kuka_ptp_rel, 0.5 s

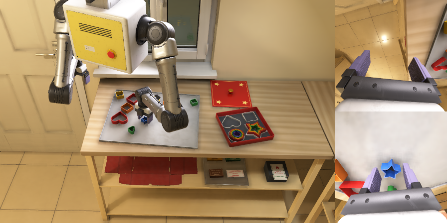R joints -30 25 -47 117 -7 -80 62, 70 -118 37, 0 0 -100, -17 -99 0, 55. L joints -42 -9 25 138 10 -97 -23, 111 324 148, 0 0 -100, 0 -100 0, 94. Torso joints 653. Base. Camera -1067 -747 1319, 66 29 -69, 40 -92 0

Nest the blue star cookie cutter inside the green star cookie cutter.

R: PTP_REL {A1 0.14, A2 -0.15, A3 0.03, A4 -0.76, A5 0.04, A6 0.59, A7 -0.01}
